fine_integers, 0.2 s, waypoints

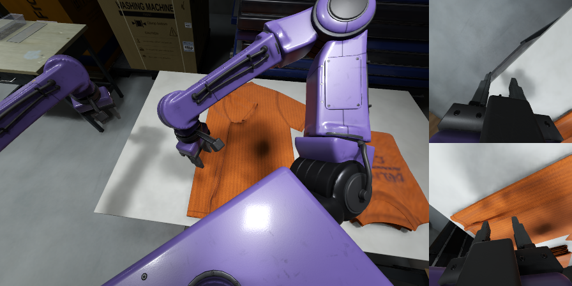R 312 -118 115, -17 -13 -98, 57 -82 1, 49. L 622 97 130, 21 2 -98, -5 -100 -4, 42. Base. Head -32 60. Camera 107 -35 584, 42 -26 -87, -52 -85 0
31215,-11752,11542,29093,9118,-3089,4917,62244,9719,12999,-30923,909,-3295,4216,0,0,0,-5500,10492

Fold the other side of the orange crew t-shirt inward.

29811,-8156,10925,28870,9623,-3443,4917,66609,12967,12154,-30809,-219,-4718,4616,16,1,0,-5494,10490
